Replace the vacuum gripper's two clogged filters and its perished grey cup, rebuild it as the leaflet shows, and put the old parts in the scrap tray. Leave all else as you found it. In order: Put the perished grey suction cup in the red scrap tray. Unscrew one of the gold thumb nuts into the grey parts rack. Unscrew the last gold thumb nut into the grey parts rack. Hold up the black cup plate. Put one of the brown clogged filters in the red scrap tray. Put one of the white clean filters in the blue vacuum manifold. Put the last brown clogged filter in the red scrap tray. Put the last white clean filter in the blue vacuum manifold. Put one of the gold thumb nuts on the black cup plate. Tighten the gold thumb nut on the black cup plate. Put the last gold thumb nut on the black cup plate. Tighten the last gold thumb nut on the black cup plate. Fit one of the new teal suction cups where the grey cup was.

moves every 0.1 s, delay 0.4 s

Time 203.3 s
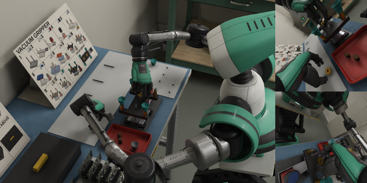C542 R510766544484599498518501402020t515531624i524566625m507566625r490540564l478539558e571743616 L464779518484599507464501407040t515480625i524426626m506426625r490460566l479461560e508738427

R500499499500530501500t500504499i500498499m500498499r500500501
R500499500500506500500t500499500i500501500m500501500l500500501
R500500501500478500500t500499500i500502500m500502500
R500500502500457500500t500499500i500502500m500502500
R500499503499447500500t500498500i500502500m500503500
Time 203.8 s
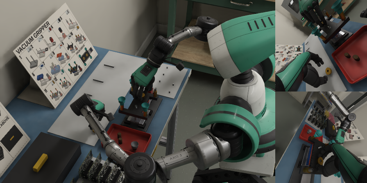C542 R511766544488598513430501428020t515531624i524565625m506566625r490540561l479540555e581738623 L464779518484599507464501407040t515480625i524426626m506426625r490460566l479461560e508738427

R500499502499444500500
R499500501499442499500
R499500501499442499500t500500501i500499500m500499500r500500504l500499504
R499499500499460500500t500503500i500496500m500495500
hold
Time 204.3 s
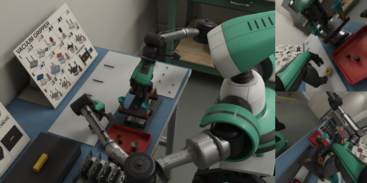C542 R510766544483598504483501401026t515528624i524569625m506570625r490540562l478540556e580741622 L464779518484599507464501407040t515480625i524426626m506426625r490460566l479461560e508738427

Ri500496500m500495500
R501500500500503499500t501502500i499500500m500499500
R501500500500521499500t501509498i499497499m500497498r500500498l501500498e514497512
R501500499501543500500t502515495i499495498m500494497r500500497
R502500499501554500500t502516495i499493498m500493497r500500497l501501497
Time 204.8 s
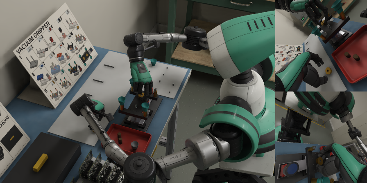C542 R510766544485598492548500412023t515529624i524567625m506567625r490540566l478539559e568744612 L464779518484599507464501407040t515480625i524426626m506426625r490460566l479461560e508738427

R502499498500556500500i499492498m500492497r500500497
R501499498500555501500r500500497l501500498
R501500498500554501500r500500497l500500498
R501499498500542501500t501507498i499496499m500496499r500500499l500500499
R500499499500520501500t499500500i499500500m500500501r500500502l500500501
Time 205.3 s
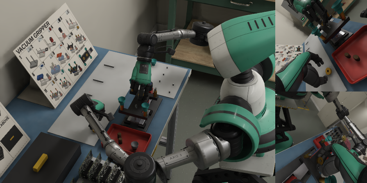C542 R510766544484599503487501401019t514532623i524566625m506567625r490540563l479540557e576742619 L464779518484599507464501407040t515480625i524426626m506426625r490460566l479461560e508738427

Rt500499500i500501500m500501500r500500502e500495501
Rt500499500i500502500m500502500
R500500501500499500500t501499500i500502500m500502500
Rt500498500i500502500m500502500
Ri500502500
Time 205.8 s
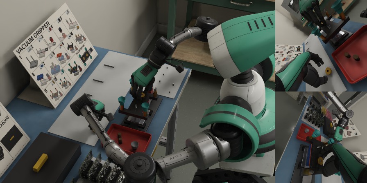C542 R511766544488598513428500431022t514531624i524567625m506568625r490540562l479540555e581738622 L464779518484599507464501407040t515480625i524426626m506426625r490460566l479461560e508738427

R501499500500489500500t500499500i500501500m500499500
R501499501500468500500t501497500r500500501l500500501
R500500502500452500500t501496500i499499500m500499500r500500502l500500502
R499499502499446500500
R499499501499443499500r500500502
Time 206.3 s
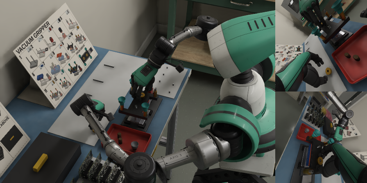C542 R511766544488598513430500429027t514528624i525570625m506570625r490540562l479540556e581737623 L464779518484599507464501407040t515480625i524426626m506426625r490460566l479461560e508738427

R499500501499441499500l500500501
R499500501499448500500t500503500i500501500r500500502l500499502
R500499500499471500500
Rt500503500
R501499500501500500500t500503500
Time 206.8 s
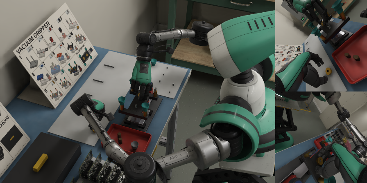C542 R510766544483599498514501401030t515525624i524570625m506570625r490540565l478540558e576742619 L464779518484599507464501407040t515480625i524426626m506426625r490460566l479461560e508738427

R501500499501509500500e505496505
R501500499501530500500t500501500i500499500m500498500
R501500499501549500500t501506499i500496500m500495499r500501498l501501498
R502500499500556500500t501513497i499493499m500493498r500500497
R502500498500556500500t501514496i499493498m500492497r500500497l501501497e525488517
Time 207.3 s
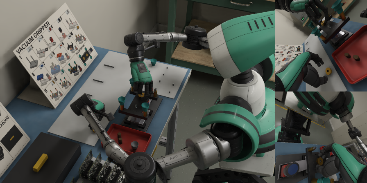C542 R510766544485598492547500412027t515528624i524571625m506569625r490540566l478539560e568743612 L464779518484599507464501407040t515480625i524426626m506426625r490460566l479461560e508738427

R501499498500554501500t502514496i499492498m500491497r500500497
R500499498500551501500t502510497i499494499m500493498
R500499499499533501500t501504499i500498500m500498499r500500501e498498499
R500499499499510501500t500499500i500501500m500501500l500500501
R501500501500481500500t500499500i500502500m500502500
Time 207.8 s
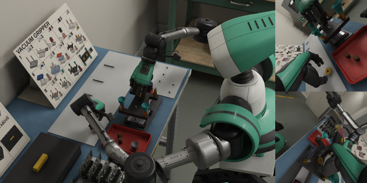C542 R511766544485599508460502409020t514532623i524568625m506567625r490540563l479540557e580740622 L464779518484599507464501407040t515480625i524426626m506426625r490460566l479461560e508738427

R501500502500458500500t500499500i500503500m500502500l500500501
R500499502500447500500t500499500m500502500
R499499502499444500500
R499499501499442500500i500499500
R499500501499442500500t501499501i500499500m500499500r500500502l500499502
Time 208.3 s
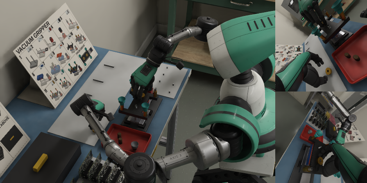C542 R511766544487599510444501417024t514530624i524569625m506569625r490540564l479540557e581738623 L464779518484599507464501407040t515480625i524426626m506426625r490460566l479461560e508738427

R499500500499458500500t501501501i500496500m500495500e473499479
Ri500496500
Rt500499500i500496500m500495500
R501500500501502499500t500502499i499500500m500499500
R501500500501519499500t501510497i499498499m500497498r500500499l500500499
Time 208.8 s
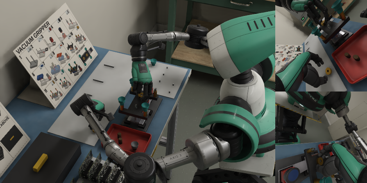C542 R510766544484598492542500409026t515529624i524570625m506570625r490540565l479539559e570744615 L464779518484599507464501407040t515480625i524426626m506426625r490460566l479461560e508738427

R501500499501542500500t501517495i499495498m500495497r500500497l501500497
R502500499501554500500t502519494i499493498m500492497
R502499499500556501500t502517495r500500497l501501497
R501499498500555501500t502514496r500500497e521486514
R500499498500554500500t502515496m500491497l500500498
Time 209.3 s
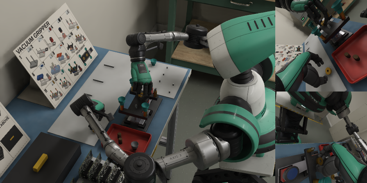C542 R510766544484599495530500405021t515530624i523566625m506566625r490540565l479539559e569743614 L463780518484599507464501407040t515480625i524426626m506426625r490460566l479461560e508738427

R500499498500543501500t501508498i500496499m500495498r500500499l500500499e499494500
R500499499500521501500t500501500i500499500m500499500r500500501l500500501
R500499500500495500500t500500499i500501500m500501500r500500502
R501500502500468500500t500499499i500502500m500502500
R501500503500451500500t500499500i500503500m500503500
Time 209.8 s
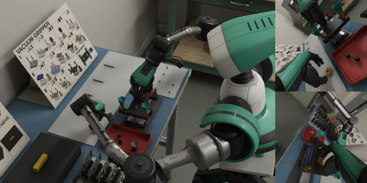C542 R511766544488599511436501423020t515532624i523566625m506567625r491540561l479540555e581738623 L464779518484599507464501407040t515480625i524426626m506426625r490460566l479461560e508738427

R500500502499445500500t500498500
R499499501499443500500i499501500m500502500
R498499502499442500500m500501500
R499499501499448500500t500502501i500497501m500496500r499500504l500499504
R500500500500470499500m500495500
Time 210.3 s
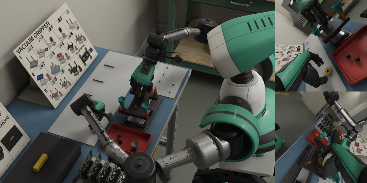C542 R511766544484598506471501404026t515529624i524570625m506570625r491540562l479540556e581741622 L464779518484599507464501407040t515480625i524426626m506426625r490460566l479461560e508738427

Ri501495500m500495500
R501500500501501500500t500501499i500498499m500499499
R501500500500509500500t501508498i500496499m500497499r500501499l500501499e507497506
R501500500500530500500t502514496i499495499m500494498r500500497l501500497
R501500499501549500500t502516495i499493498m500493497l501500497
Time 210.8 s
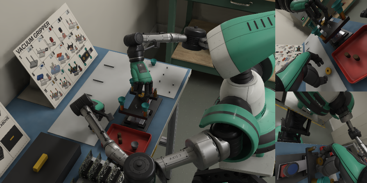C542 R510766544485599491549500413024t515529625i523568626m506568626r490540566l479539560e568744612 L463779518484599507464501407040t515480625i524426626m506426625r490460566l479461560e508738427

R502500499501556500500t502516495i499492498m500492497r500500497l501500497
R501500498500556500500t502515495r500500497l501500497
R501500498500555500500r500500497e516486511
R500499498500551501500t502511497i498493498m499494498l500500498
R500499499500533501500t501504499i499497499m500498499r500500501l500500501
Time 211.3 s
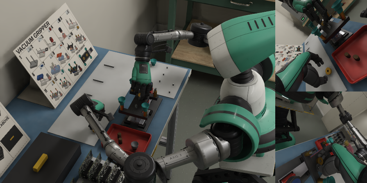C542 R510766544483599501500501400020t514532624i524566625m506567625r490540563l479539557e575743618 L464779518484599507464501407040t515480625i524426626m506426625r490460566l479461560e508738427

Rt499500500i500501500m500501500
Rt500499500i500501500m500501500
Rt500499500i500502500m500502500
Rt500498500i500502500m500502500
Rt500497500i500503500m500503500
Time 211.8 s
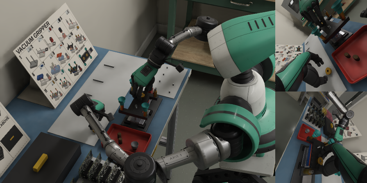C542 R511766544489599513428501431021t514531624i524567625m506567625r490540561l479539555e581738622 L464779518484599507464501407040t515480625i524426626m506426625r490460566l479461560e508738427

R500500500500497500500i500502500m500501500
R500500500500480500500t500496500i499500500m500499500r500500502l500500501
R501500501500460500500t501497500l500500502
R500500503499449500500t501497500r500500502
R499500502499445500500r500500502l500500502
R499499501499443500500
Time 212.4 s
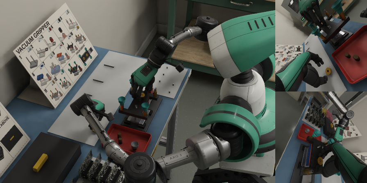C542 R511766544488599512432501427029t514527624i524571625m506571625r490540562l479539556e581738622 L464779518484599507464501407040t515480625i524426626m506426625r490460566l479461560e508738427

R499499501499441500500i500499500r500501502l500500502e464503475
R499499500499456499500t500505500i500495500
R499499500500480499500i500495500
R501499500500496500500i500495500
R501500500500502500500t501500500i500499500m500499500
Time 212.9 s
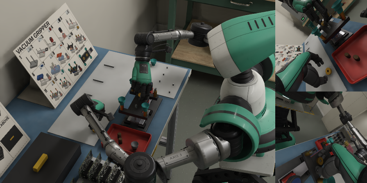C542 R510766544483598497522501402031t515524624i523570625m506570625r490540565l478539559e575743618 L464779518484599507464501407040t515480625i524426626m506426625r490460566l479461560e508738427

R501500500501517500500t501504499i500497499m500497499r500500498l501500499
R501500499501539500500t501508498i499495498m500496499r500500497l501500497
R502500499501553500500t500506498i499496499r500500497e534494525
R501499499500556500500t500506498i499496499m500497499r500500497l501500497
R500499498500555501500t501508498i499494499m500496499r500500497l501500497
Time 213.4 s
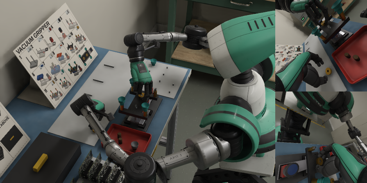C542 R510766544485599492545500411025t515528624i524566626m506569625r490540566l478539560e568743613 L464779518484599507464501407040t515480625i524426626m506426625r490460566l479461560e508738427

R500500498500554501500t501509498i499493498m500494498r500500497
R499500499500545501500t501506499i499496499m500496499r500500499l500500499
R499499500499524501500t500501500i499500500m500499500r500500501l500500501
R500499501500498500500t500499500i500501500m500501500r500500502
R500500502500471500500t500499500i500502500m500503500
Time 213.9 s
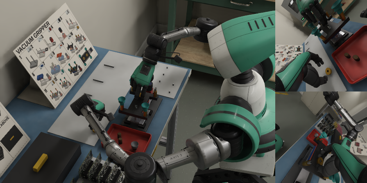C542 R511766544486599509452501412020t515531623i524565625m506567625r490540561l479539555e581739622 L464779518484599507464501407040t515480625i524426626m506426625r490460566l479461560e508738427

R500500503500452500500t500498500i500502500m500503500l500500501
R500500503499444500500m500502500
R499500501499442499500m500499500
R499499501499441499500
R499498500498446500500t500501501m500498501r500500504l500500503
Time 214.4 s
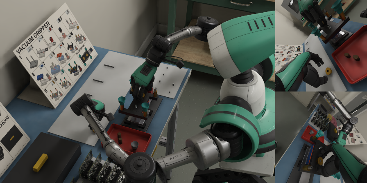C542 R511766544485598510450501413024t515529624i524568626m506569625r491540562l479539556e581738623 L464779518484599507464501407040t515480625i524426626m506426625r490460566l479461560e508738427

R500499499498467500500t500502501m500496501
Rt500501500i500497500m500499500r499500502l500500502
R501499500500499499500t500508498i500493499m500495498r499501498l500500499
R501499500500507500500t501511496i499492498m500494497r500500497l501500497
R501499499501528500500t501509497i499494498m500495498r500500497
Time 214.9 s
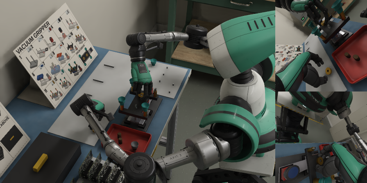C542 R510766544484598492545500411025t515529624i524569626m506569626r491540565l479539558e569743614 L464779518484599507464501407040t515480625i524426626m506426625r490460566l479461560e508738427

R501499499501547500500t501510497r500500497l501501497e531495524
R502499499500555500500t502511497i499494498r500500497
R501499499500556501500t502513496i499492498m499494498r500500497l500500498
R501499498500555501500t503514496i499491498m499493498r500500497l500500498
R500499498500552501500t502512497i499492498m500494498
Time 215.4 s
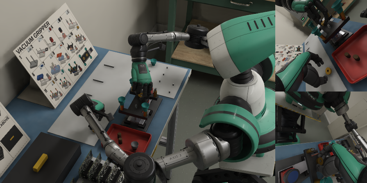C542 R510766544484599497522501403021t515531624i524566625m507567625r490540563l479539557e571744615 L464779518484599507464501407040t515480625i524426626m506426625r490460566l479461560e508738427

R500499499499535501500t501505499i499497499m500498499r500501500l500501500
R500499500500512501500t500499500i500501500m501501500r500500502l500500501
R500499501500484500500t500499500i500502500m500502500
R501499502500460500500t500498500i500502500m500502500
R501500502500447500500i500502500m500502500
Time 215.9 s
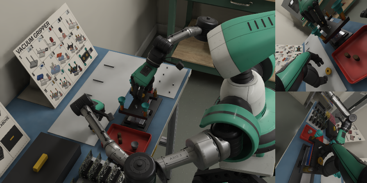C542 R511766544488599512432501427020t515531624i524566625m506566625r490540559l479540553e581738623 L464779518484599507464501407040t515480625i524426626m506426625r490460566l479461560e508738427

R500500502499444500500t500498500m500501500
R498499501499442500500i499500500
R498499501499441500500r500500503l501499504
R499499500499456499500t500502500i500495500r500500505l500499505
R500500499500481499500
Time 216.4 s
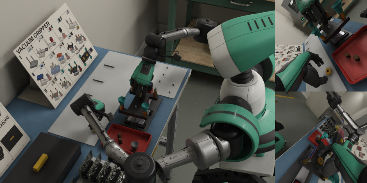C542 R511766544483598505480501402026t515529624i524570625m506570625r490540561l478540554e580740622 L464779518484599507464501407040t515480625i524426626m506426625r490460566l479461560e508738427

R501500500i500495500l500500502
R501499500501501500500i500499500m500499500
R501500500501517500500t501506498i499498499m500496499r500501498l501501498
R501500499501540500500r500500497
R502500499500553500500t501506498r500500497l501500497e533494525
